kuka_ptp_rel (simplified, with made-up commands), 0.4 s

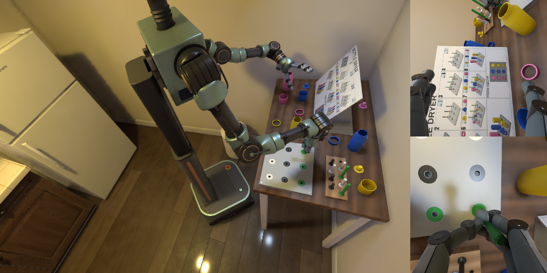R joints 7 22 81 32 -86 -53, 460 -344 79, 4 18 -98, 65 74 16, 0, tips 0 0 142, 12 4 145, -12 -2 143. L joints 40 -7 37 62 -70 -79, 640 -38 215, 16 -88 -44, -35 36 -87, 126, tips 0 75 145, 12 -74 147, -12 -74 147. Torso joints 941. Base. Camera -36 -755 994, 7 63 -77, 90 -37 -23

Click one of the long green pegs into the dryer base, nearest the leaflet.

R: PTP_REL {A1 -0.24, A2 0.24, A3 0.79, A4 0.22, A5 -0.43, A6 0.34}
R: SET_thumb({thumb_x 0.0, thumb_y -3.3, thumb_z 2.4})
R: SET_index({index_x 0.0, index_y 2.6, index_z 0.7})
R: SET_middle({middle_x 0.0, middle_y 3.3, middle_z 0.9})
L: PTP_REL {A1 -0.23, A2 0.01, A3 0.45, A4 -0.05, A5 -0.12, A6 0.15}
